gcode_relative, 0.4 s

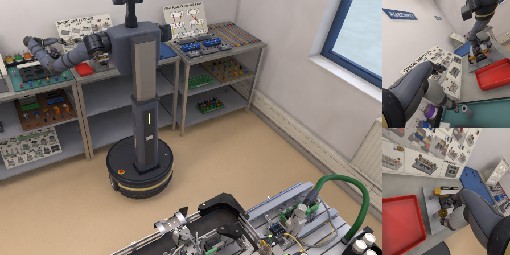R 457 116 87, 0 0 -100, 74 -67 0, 14, tips 12 26 125, 16 66 125, 7 45 63, -10 43 56, -22 42 51. L 581 329 143, 15 -48 -86, -25 83 -50, 96, tips 15 12 123, 21 -106 124, 4 -106 125, -13 -107 122, -28 -104 102. Base. Camera -1597 701 1247, 61 -45 -65, -53 -84 8

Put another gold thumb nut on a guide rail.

T1 G91 G1 X0.0 Y0.0 Z0.0 A0.0 B0.0 C0.0 S21.7
T1 M100 (thumb) 2.3 -6.2 0.1
T1 M100 (index) 0.0 5.2 0.1
T1 M100 (middle) 0.0 -2.0 7.1
T1 M100 (ring) 0.4 -0.5 2.8
T1 M100 (little) -0.5 -1.0 3.0
